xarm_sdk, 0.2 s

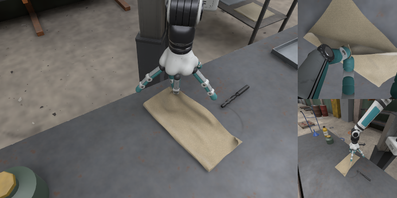R 86 -460 104, 0 0 -100, 68 -73 0, 73, tips 0 -6 145, 111 -36 130, 69 95 130, -4 9 147, -111 -36 130. Camera 144 -914 587, -20 61 -76, 96 28 -3
arm.set_servo_cartesian([85.8, -460.5, 104.4, -179.9, 0.3, 43.1])
arm.set_gripper_position(392)
arm.move_thumb(0.0, -6.4, 145.3)
arm.move_index(111.2, -35.9, 129.6)
arm.move_middle(68.7, 95.0, 129.8)
arm.move_ring(-3.9, 9.0, 146.6)
arm.move_little(-111.2, -35.8, 129.6)

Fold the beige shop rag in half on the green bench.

arm.set_servo_cartesian([71.6, -481.1, 105.7, -179.9, 0.3, 43.1])
arm.set_gripper_position(312)
arm.move_thumb(0.0, -1.3, 142.4)
arm.move_index(111.2, -36.6, 129.5)
arm.move_middle(68.8, 95.2, 129.5)
arm.move_ring(-3.7, 4.9, 145.0)
arm.move_little(-111.2, -36.6, 129.5)
